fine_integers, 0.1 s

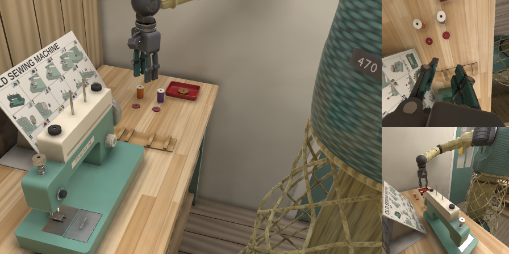R 273 -680 186, 0 0 -100, -34 94 0, 42. Base. Camera 634 264 694, -41 -70 -58, -89 45 9
27267,-68005,18649,5378,-30910,15,4195,0,0,0

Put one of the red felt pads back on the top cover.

25437,-69294,16494,7787,-30395,10,4196,3,-2,1
